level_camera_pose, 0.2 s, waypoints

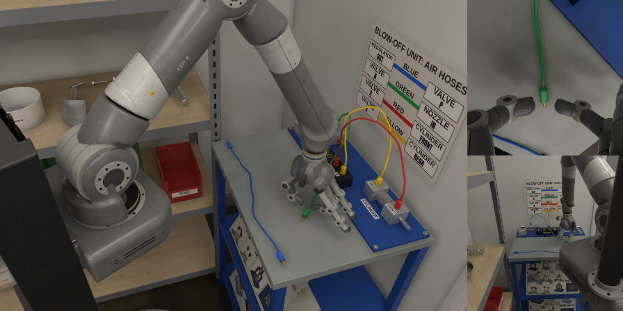R 218 832 778, 4 100 -3, 82 -5 -57, 26, tips 0 -26 158, 30 116 165, 0 24 160, -30 122 159. Base. Camera 870, 1 64 77, 100 -1 0
R554708444504600497582495443026t500500500i500500500m500500500r500500500 B500500500

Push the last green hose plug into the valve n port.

R555711445507600496586492450026t500500501i500507494r500502497
